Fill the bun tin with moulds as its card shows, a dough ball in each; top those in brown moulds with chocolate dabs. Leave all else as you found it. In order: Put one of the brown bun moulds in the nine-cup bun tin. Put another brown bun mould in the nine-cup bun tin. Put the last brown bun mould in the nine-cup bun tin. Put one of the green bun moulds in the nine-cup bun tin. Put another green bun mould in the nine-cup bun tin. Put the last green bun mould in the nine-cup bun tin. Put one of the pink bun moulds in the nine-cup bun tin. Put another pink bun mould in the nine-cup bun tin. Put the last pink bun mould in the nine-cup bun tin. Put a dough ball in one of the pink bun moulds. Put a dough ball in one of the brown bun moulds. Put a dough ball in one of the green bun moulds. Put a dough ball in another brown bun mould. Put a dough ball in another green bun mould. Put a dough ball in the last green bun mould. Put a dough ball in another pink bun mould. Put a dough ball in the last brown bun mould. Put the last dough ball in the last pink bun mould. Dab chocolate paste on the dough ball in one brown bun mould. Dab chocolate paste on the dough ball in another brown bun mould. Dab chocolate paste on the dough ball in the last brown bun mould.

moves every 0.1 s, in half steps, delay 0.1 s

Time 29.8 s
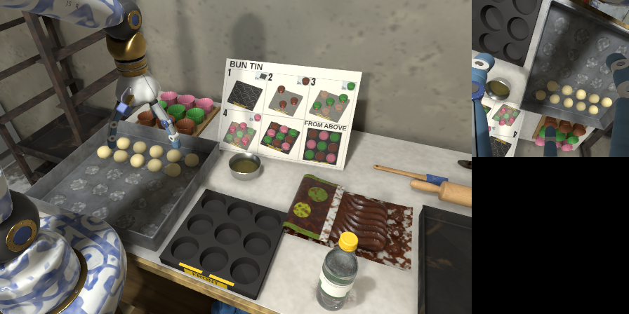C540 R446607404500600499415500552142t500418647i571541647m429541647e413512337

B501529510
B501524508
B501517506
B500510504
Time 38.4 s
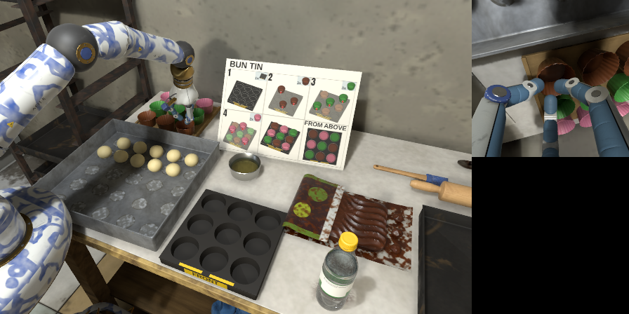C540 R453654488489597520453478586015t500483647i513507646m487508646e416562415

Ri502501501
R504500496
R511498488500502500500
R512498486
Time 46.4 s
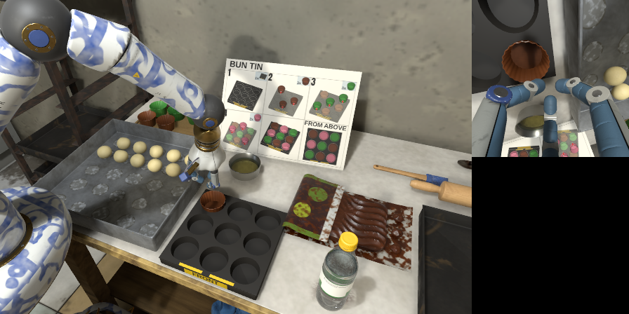C540 R476653413489598520453478586016t500484647i514508647m486508646e428538373

R452502599
R451500596
R451500596
R452500599
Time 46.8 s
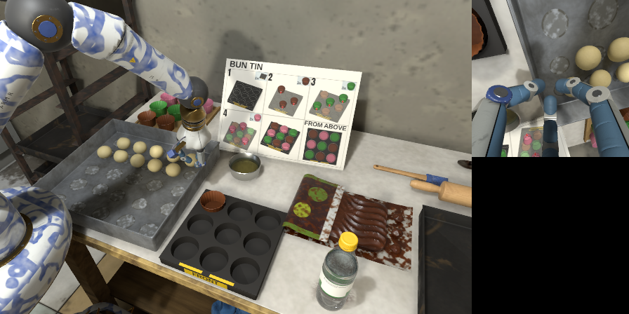C540 R465654434489598519453478586016t500484647i514508647m486508646e424539384

R453500597
R453500597
R451498596
R451498596
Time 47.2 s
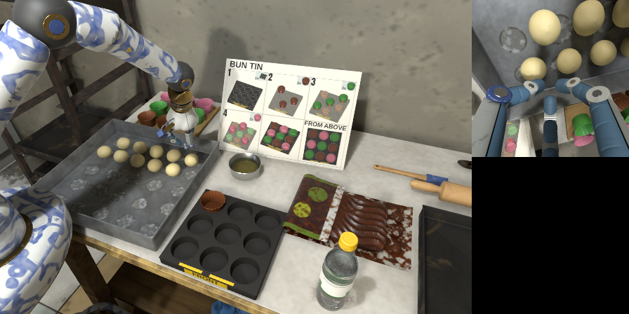C540 R455654456489598519453478586016t500484647i514508647m486508646e419542395

R453500597
R453502597
R452500595
R454500591
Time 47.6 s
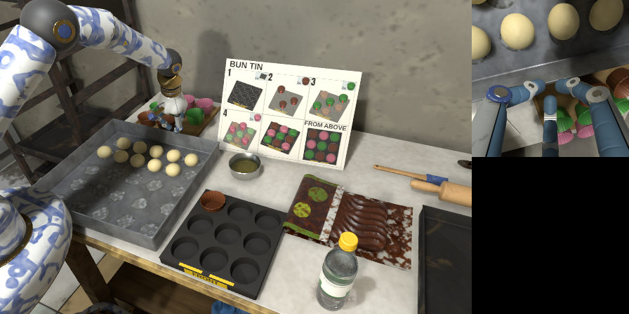C540 R444654477489598519453478586016t500484647i514508647m486508646e413548407

R460500579
R469500561
R481498537
hold
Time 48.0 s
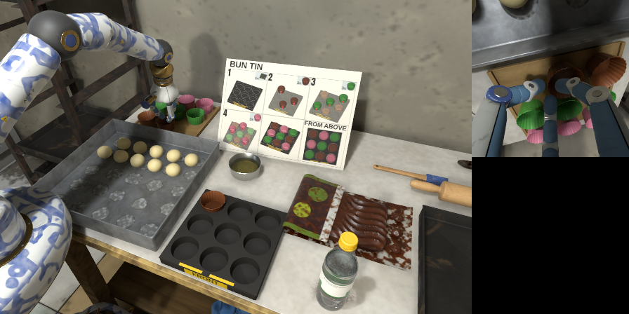C540 R436654493489598519453479586016t500484647i514508647m486508646e408557416

R501500503
R500500500502500501500
hold
R499512502
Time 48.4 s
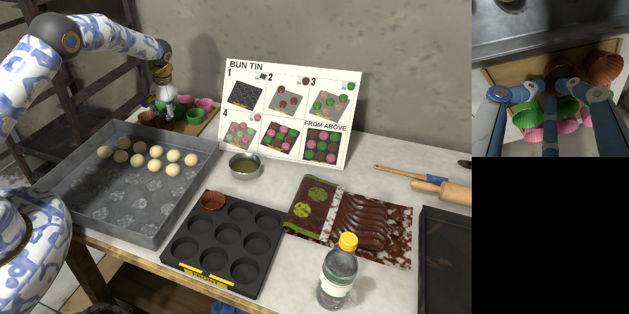C540 R436654494489597520453478586016t500484647i514508647m486508646e408558417

R497538510
R495550513
R495540509
R496524504
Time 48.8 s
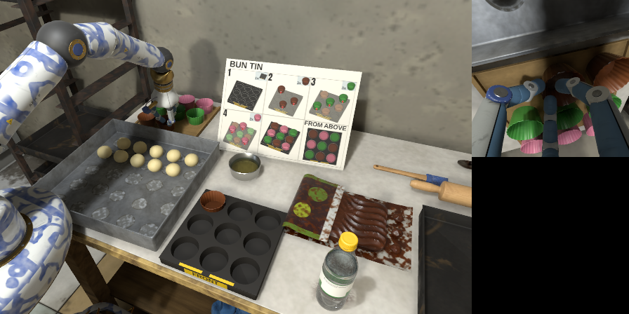C540 R435662496489597519453478586016t500484647i514508647m486508646e409562419

hold
R500502500
Re492498503
hold
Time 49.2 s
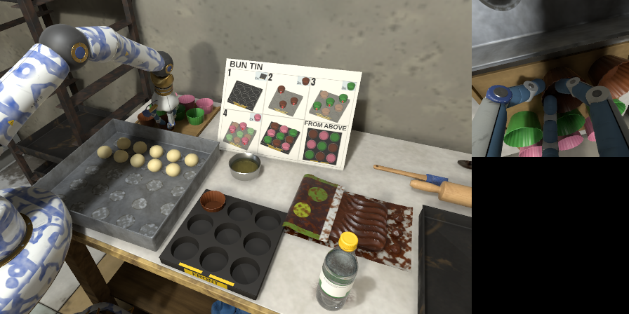C540 R435664496489597520453477586016t500484647i514508647m486508646e409564420

hold
hold
R500500500t500505500i495497500m504498500
hold
Rt500505500i495497500m504498500
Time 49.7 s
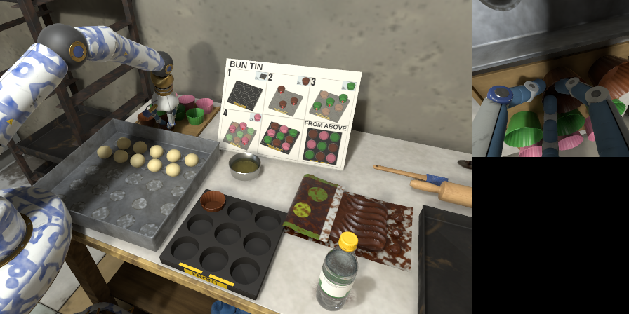C540 R435664496489597520453478586012t500486647i512507647m488507647e408564421

R500500500t500500499i495497500m504497500
Rt500499500i495497500m504497500
Ri495497500m505497500
Rm505497499
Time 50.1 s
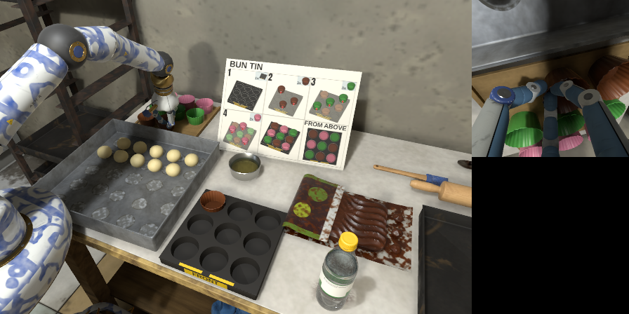C540 R435664496489597520453478586005t500487647i507504648m492505647e408564421

Rt500503498i495497496m504497497
Rt500507497i491495494m508495495
R500496500i491495493m508496494
R501476498t500507497m508496495
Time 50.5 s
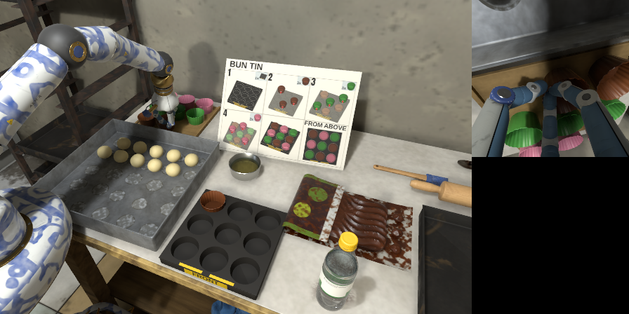C540 R435664496489597520453478586001t500488646i505503647m493503647e408564421

R505452491
R518440469i491495495
R532440445500502500500
R545460424
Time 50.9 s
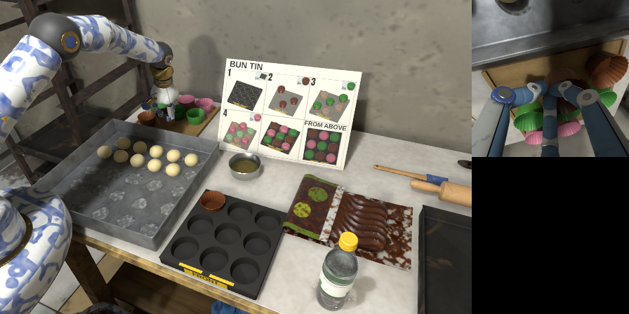C540 R438654492490597520454477586001t500488646i505503646m494503646e408558417

R552486410
R554498406499502502500
R554500406
R555500405498502499500
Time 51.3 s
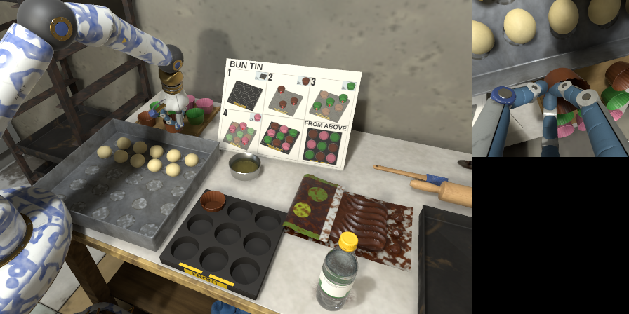C540 R449651472489597521455477586001t500488646i505503647m494503646e413547406

R554500406498502499500
R554498406
R557498405499502502500
R555500405
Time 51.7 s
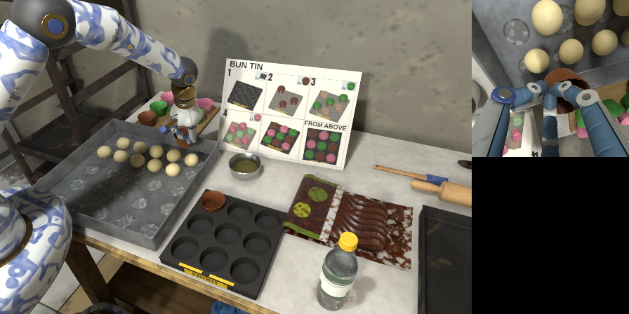C540 R461650452490597521456477587001t500488646i505503647m494503646e419542395

R555500405498502499500
R554500406
R554500406
R555500405499502502500
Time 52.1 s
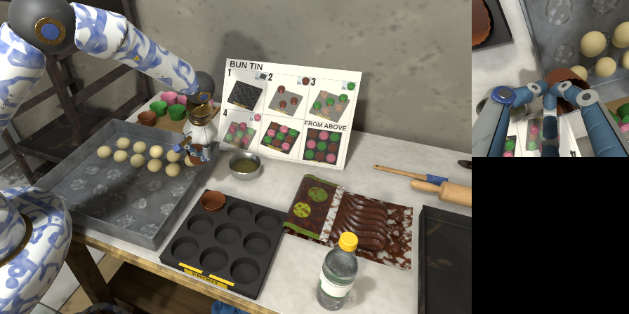C540 R473651431490597521457477587001t500488646i505503647m494503646e425540384

R555500405e522504462
R554500406500502500500
R556500407
R557500405498502499500
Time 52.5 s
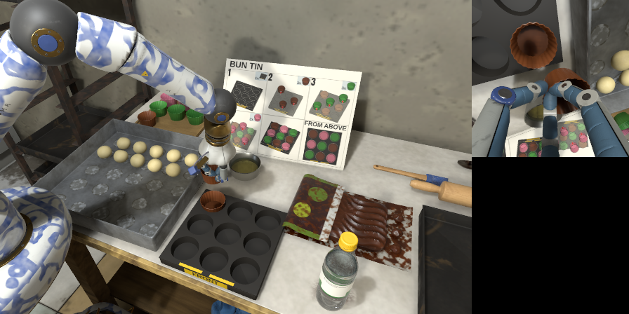C540 R485651410490597521458477588001t500488646i505503647m494503646e430540374

R554500406
R552500405498502499500
R555500405500502500500
R556498407500502500500
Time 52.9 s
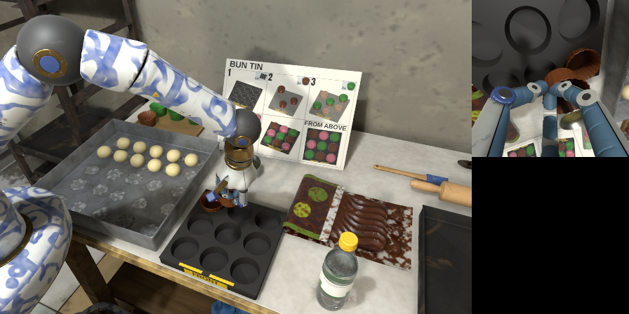C540 R497651390490597521460477589001t500488646i505503647m494503646e436544365

R554502406
R550514411498502499500
R546528418500504500500
R533546443
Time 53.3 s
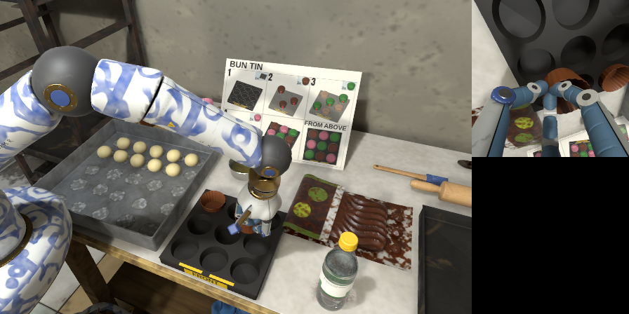C540 R509653370490597521461477589001t500488646i505503647m494503646e442551356

R517556471
R506550492499500497500
R501538498
R499520502
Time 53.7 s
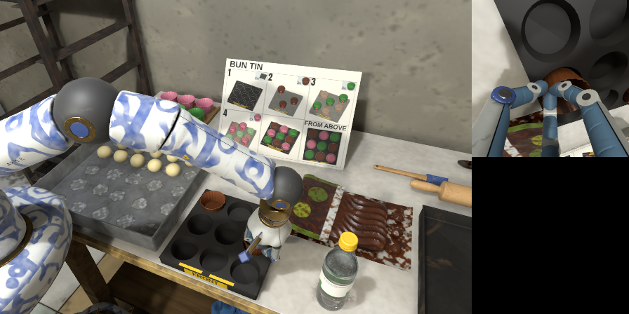C540 R512663364490597521461477589001t500488646i505503647m494503646e447561351

R499506502
hold
hold
hold
Rt500504498i495498496m504498497
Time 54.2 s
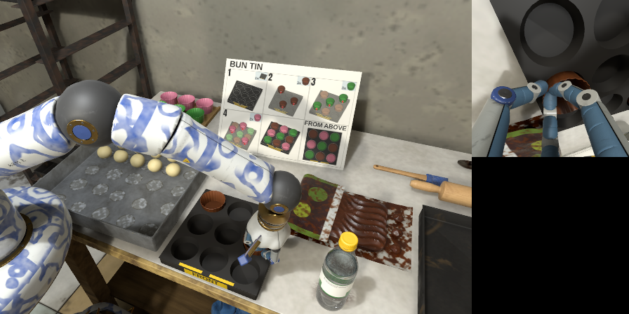C540 R512665364491597521461477589001t500488646i505503647m494503646e448562351

Rt500499500i503502499m498502500
Rt500496500i508505500m493504500
Rm493504501
Rt500497501i506503501
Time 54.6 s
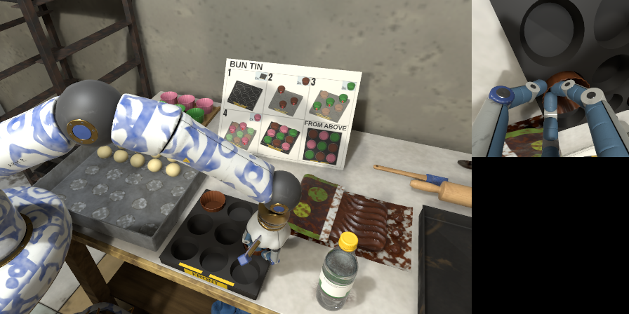C540 R512665364491597521461477589009t500486646i509506646m490506646e448562351

hold
R501496498
R501490498
R502472496
